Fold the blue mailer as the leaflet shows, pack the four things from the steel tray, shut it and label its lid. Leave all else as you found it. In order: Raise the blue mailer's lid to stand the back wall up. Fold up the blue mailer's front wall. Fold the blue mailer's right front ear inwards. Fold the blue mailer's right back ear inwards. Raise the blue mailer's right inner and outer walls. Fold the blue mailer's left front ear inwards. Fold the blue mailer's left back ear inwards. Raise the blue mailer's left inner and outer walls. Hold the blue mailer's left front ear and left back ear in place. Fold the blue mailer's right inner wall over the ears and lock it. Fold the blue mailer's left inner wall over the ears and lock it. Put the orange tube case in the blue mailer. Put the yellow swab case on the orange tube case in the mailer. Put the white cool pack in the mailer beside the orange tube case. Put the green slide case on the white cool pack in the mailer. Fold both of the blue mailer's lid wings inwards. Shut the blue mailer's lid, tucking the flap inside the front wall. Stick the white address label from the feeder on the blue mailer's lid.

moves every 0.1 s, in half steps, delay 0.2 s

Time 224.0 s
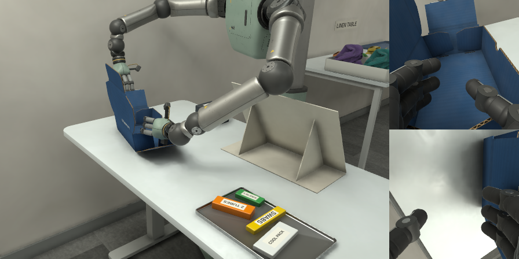C523 R423623649519591464542459419062t500459645i523540646m500539647r477539646e462531721 L465629571453521586588524542029t500523644i523476646m500476647r477466647e563563503

R513494477e493492486
R515494477 Le492500502
R517492475
R515494477
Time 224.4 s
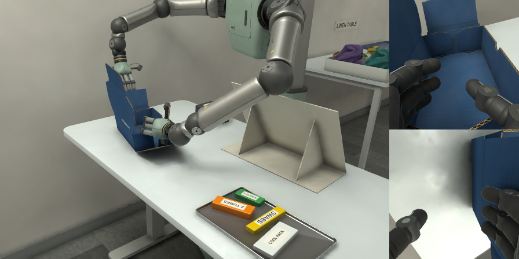C523 R426621643519591464542459419062t500459645i523539646m500539647r477539647e462530720 L465629570453521586588524542028t500523644i523476646m500477647r477466647e563563503

R515496479
R515494479
R515494477
R515494477
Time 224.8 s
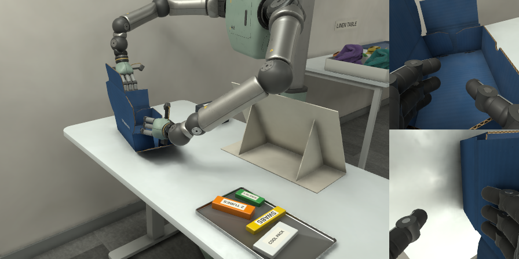C523 R429620638519591464542459419062t500459645i523539646m500539647r477539647e461530718 L465629570453521586588524542028t500523644i523476646m500477647r477466647e562562503

R513496477
R513498477
R513498479
R513498479
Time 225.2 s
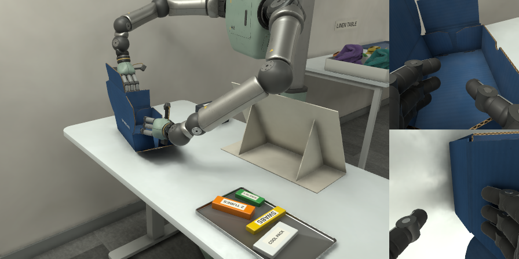C523 R432619632519591464542459419062t500459645i523539646m500539647r477539647e460530716 L465629570453521586588524542028t500523644i523476646m500477647r477466647e563562503

R513500479
R513504477
R513510477
R511510479
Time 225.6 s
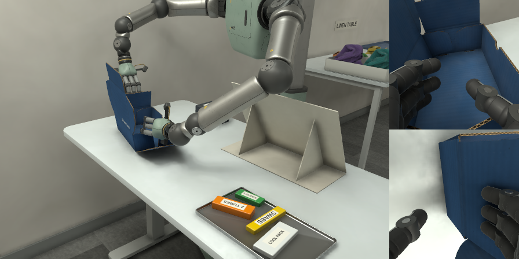C523 R434619628519591464542459419062t500459645i523539646m500539647r477539647e460531714 L465629570453521586588524542028t500523644i523476646m500477647r477466647e563562503

R511510483m500501500
R507506490 Lm500499500
R506502496i500501500
Rm500502500
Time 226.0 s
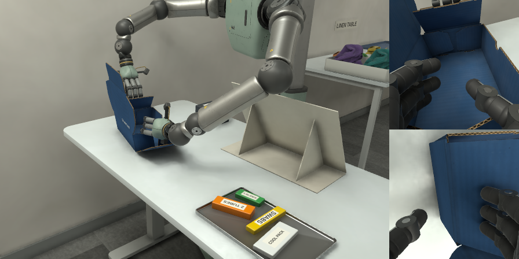C523 R436621623519591464542459419061t500459645i523538646m500538646r477537647e459532711 L465629570453521586588524542028t500523644i523476646m500477647r477466647e562562503

Rr500503499
R502502500i500502500
R504506496i500502501r500504500 Lm500501500
R508512492m500503501
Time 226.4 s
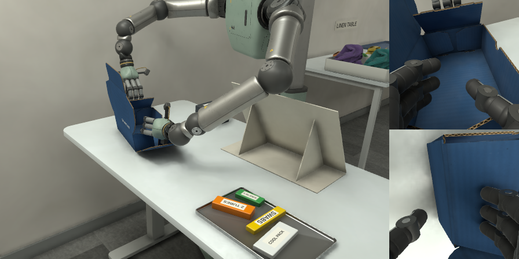C523 R437621623519591464542459419061t500459645i523538646m500538646r477538646e459533711 L465629570453521586588524542029t500523644i523476646m500476647r477466647e562562503

R511514487 Lt500501501
R511514487i500503500
R509514487502500502500r500500501
R507516488m500502500r500499500 Lt500502500m500499500
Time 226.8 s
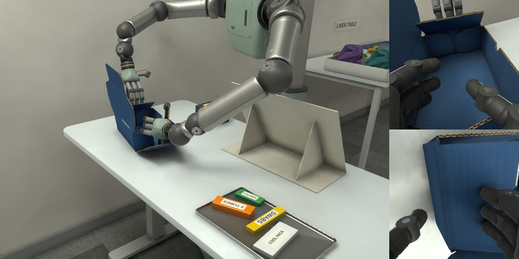C523 R438624621519591464542459419062t500459645i523539647m500539647r477541646e459534709 L465629571453521586588524542028t500523644i523476646m500477647r477466647e562562503

R505520490502500502500r500498500 Lt500503500
R506520494504500502500i500499500 Li500499500
R504518494
R504516494502500502500 Lr500499500
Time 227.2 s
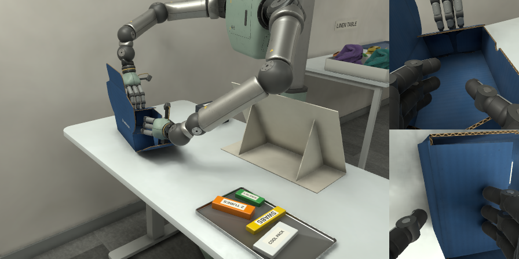C523 R439627619518592465542461418063t500459645i523541647m500539647r477540647e459536707 L465629571453521586587524542029t500522644i523476646m500476647r477467647e562562503

R502510496502500502500
Ri500499500m500499500
hold
Lt500502500i500501500
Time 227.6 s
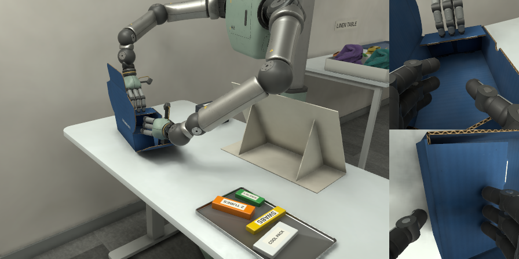C523 R440630617517593467543462418064t500459645i523540647m500541647r477539646e458537704 L465629571453521586588524542029t500523644i523475646m500476647r477466647e562562503

Rm500499500 Lr500501500
hold
Ri500499500
R502506500504500502500
R504514498508500506500
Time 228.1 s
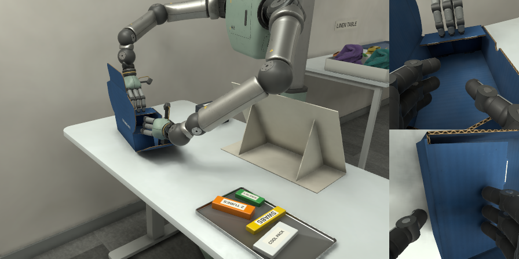C523 R440630617517593467543462418063t500459645i523540647m500540647r477539646e458537704 L465629571453521586588524542029t500522644i523476646m500476647r477466647e562562503

R504518498512500507500m500499500
R504520496514500507500i500499500m500499500 Lr500499500
R502516496516500507500
R502512496517500509500 Lt500503501
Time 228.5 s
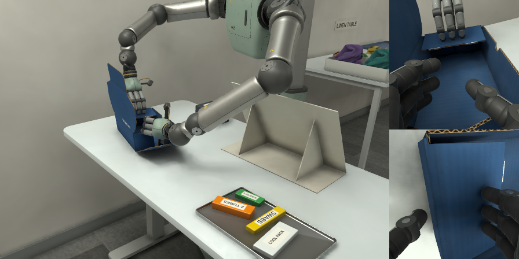C523 R440632617515595471544468416063t500459645i523539646m500540647r477539647e458537701 L465629571453521586588524542029t500522644i523476646m500476647r477467647e562562503

R502510496519500511500
R504510496521500511500
R504506498514500507500
R502504500506500504500
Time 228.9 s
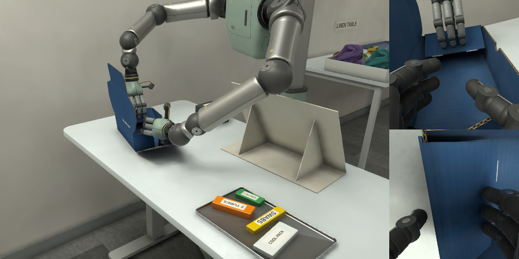C523 R440636616509598483546481413062t500459645i523539646m500539647r477539646e457537693 L465629571453521586588524542029t500523644i523476646m500476647r477467647e562562503

Li500499500
hold
hold
R500502504502500502500t500504500
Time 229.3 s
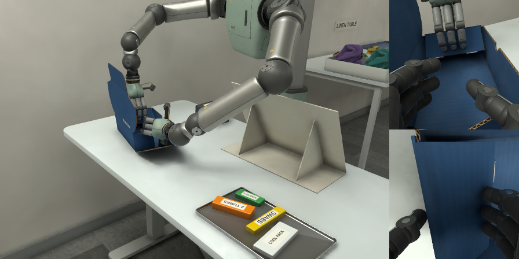C523 R440636616505599490546488412062t500459645i523539646m500539647r477539646e457536688 L465629570453521586588524542030t500523644i523476646m500476647r477467647e562562503

R500504504506500504500t500505500
R500506504506500504500t500505500
R500506506506500504500t500505500
R500506508508502504500t500501500
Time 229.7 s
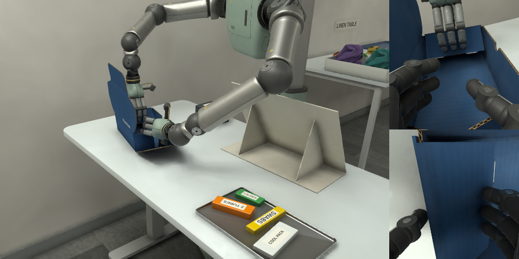C523 R440637616504600492546491412060t500461645i523539646m500539647r477539647e457536687 L465629570453521586588524542030t500523644i523475646m500476647r477467647e562562503

R500506506508502504500t500505499i500497500m500497500r500497500
R500506504
Rt500505499i500496500m500496500r500496500
Rt500504500i500496500m500496500r500496500
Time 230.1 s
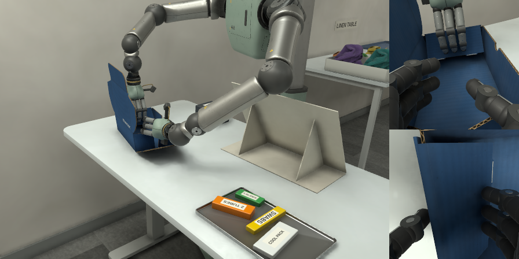C523 R440638617502600497546496411057t500465645i523539646m500539647r477539647e457536684 L465629570453521586588524542030t500523644i523475646m500476647r477467647e562562503

Rt500504500i500496500m500496500r500496500
Ri500496500m500496500r500496500
Rt500503500i500496500m500496500r500496500
Rt500503500i500496500m500496500r500496500
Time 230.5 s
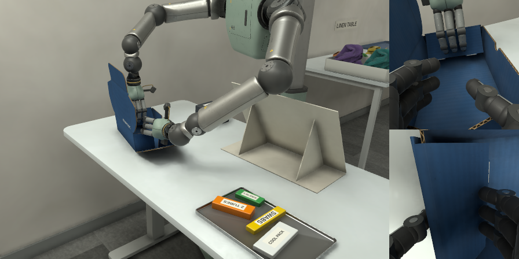C523 R440639617501600497546497411048t500470644i523535646m500536647r477536647e457537684 L465629570453521586588524542030t500523644i523475646m500476647r477467647e562562503

Rt500503500i500496500r500496500
Rt500504499m500496499
Ri500496499m500496499r500496499
Rt500502500i500497500r500497500
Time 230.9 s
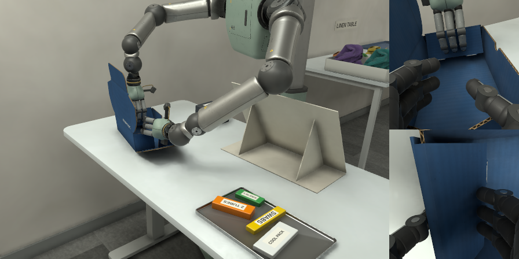C523 R440639617501600497546497411044t500472644i523533647m500534647r477533647e457537684 L465629570453521586588524542030t500523644i523475646m500476647r477467647e562562503

Rt500501500i500498500m500499500r500498500
Rt500502500m500499500
R500502504502500502500t500506499i500497500m500497500r500497500
R500506504504498504500e501496484
